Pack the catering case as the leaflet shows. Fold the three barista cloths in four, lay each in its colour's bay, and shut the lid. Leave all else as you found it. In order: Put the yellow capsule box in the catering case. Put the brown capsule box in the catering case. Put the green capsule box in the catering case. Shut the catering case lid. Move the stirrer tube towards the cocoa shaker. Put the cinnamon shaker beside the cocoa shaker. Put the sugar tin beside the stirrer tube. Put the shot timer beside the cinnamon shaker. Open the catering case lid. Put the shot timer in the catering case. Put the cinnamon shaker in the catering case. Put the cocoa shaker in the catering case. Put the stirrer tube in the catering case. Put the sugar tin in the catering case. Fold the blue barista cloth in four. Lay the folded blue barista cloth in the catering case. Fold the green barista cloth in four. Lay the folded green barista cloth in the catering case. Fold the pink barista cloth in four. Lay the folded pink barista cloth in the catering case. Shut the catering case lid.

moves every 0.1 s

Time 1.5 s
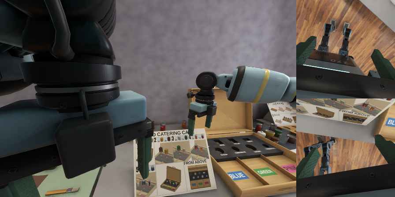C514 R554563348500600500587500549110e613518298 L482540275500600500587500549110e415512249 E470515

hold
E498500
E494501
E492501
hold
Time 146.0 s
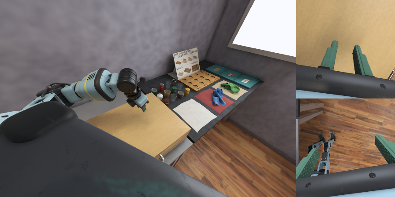C542 R638556272500600500590500456110e622502196 L492605341521596521571500430031e406572328 E526543

L547501486500509500503e546506515
L547500485500509500500
L547499484500508500496
L546500484500508500500
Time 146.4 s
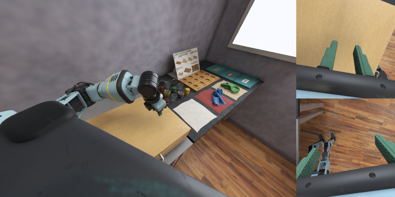C542 R638557272500600500590500456110e622502196 L513606334523596518561501421028e427575334 E526543

L542500486500508499500
L526500491500506499500
L509500497
hold
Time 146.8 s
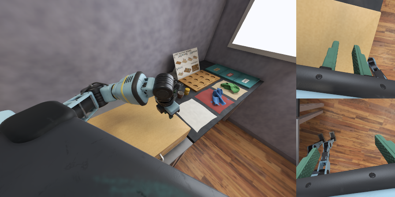C542 R638557272500600500590500456110e622502196 L525605330524596516554500416028e438576335 E526543

hold
hold
hold
hold
B499501501
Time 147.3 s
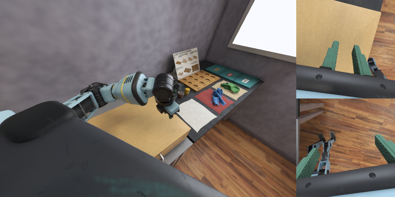C542 R638557272500600500590500456110e622502196 L525606330525596516554500416028e438576335 E526543

B497502502
B496504504
B495505505
B495505505
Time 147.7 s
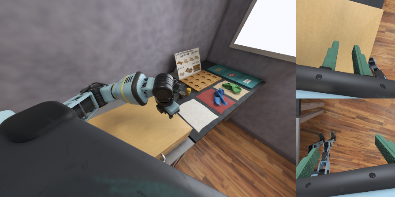C542 R638557272500600500590500456110e622502196 L525606330525596516554500416028e438576335 E526543

B494506506
B493506507
B493506507
B493507507
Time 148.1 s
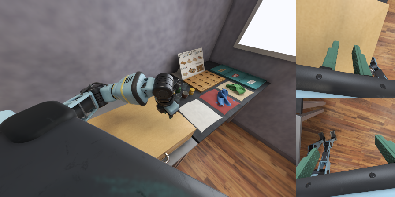C542 R638557272500600500590500456110e622502196 L525606330525596516554500416028e438576335 E526543

L500500500 B493507507
B493506507
B493506506
B494506505
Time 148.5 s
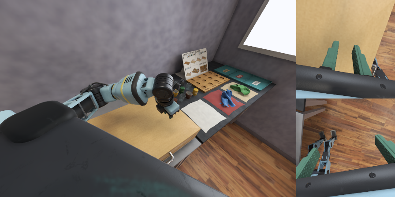C542 R638557272500600500590500456110e622502196 L525606330525596516554500416028e438576335 E526543

B495504505
B497503504
B498502502
B499501501
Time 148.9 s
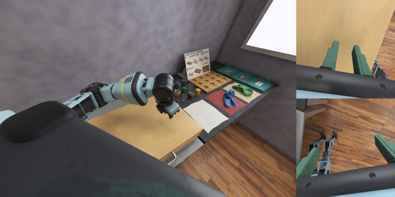C542 R638557272500600500590500456110e622502196 L525606330525596516554500416028e438576335 E526543

hold
B499501500
hold
B499501501
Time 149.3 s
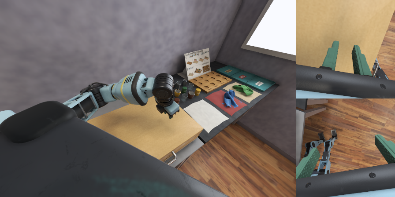C542 R638557272500600500590500456110e622502196 L525606330525596516554500416028e438576335 E526543

hold
B499501502
B498502502
hold
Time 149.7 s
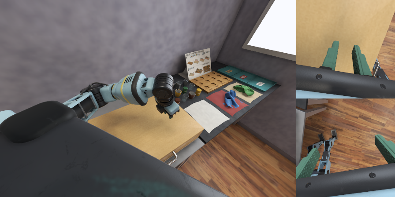C542 R638557272500600500590500456110e622502196 L524606330525596516554500416028e438576335 E526543

B498502502
B498502502
B497502503
B497502503
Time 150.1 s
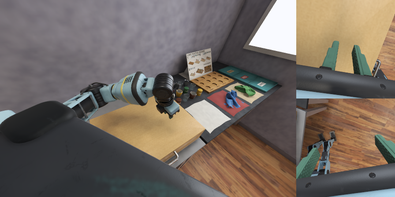C542 R638557272500600500590500456110e622502196 L525606330525596516554500416028e438576335 E526543

B497503503
B497503503
B497503503
B497503503
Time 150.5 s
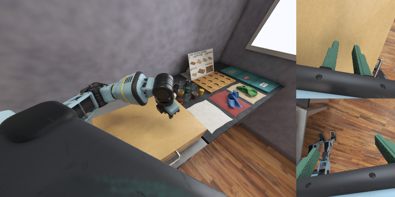C542 R638557272500600500590500456110e622502196 L525606330525596516554500416028e438576335 E526543

B497503503
B496504503
B496504504
B496504504
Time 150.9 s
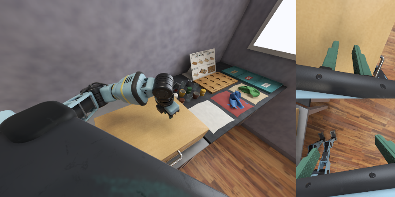C542 R638557272500600500590500456110e622502196 L525606330525596516554500416028e438576335 E526543

B496503504
B496503504
B496504504
B496504503
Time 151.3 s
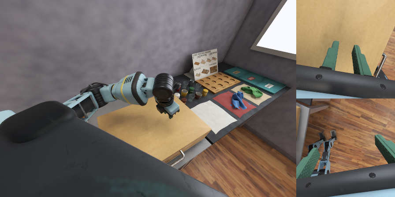C542 R638557272500600500590500456110e622502196 L524606330525596516554500416028e438576335 E526543

B496504503
B496503504
B497503504
B497504504
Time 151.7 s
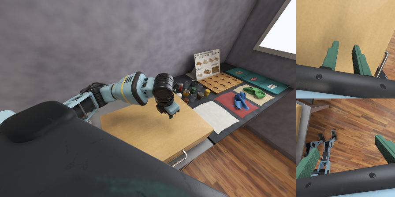C542 R638556272500600500590500456110e622502196 L525606330525596516554500416028e438576335 E526543

B496504504
B496503504
B496503503
B497503503
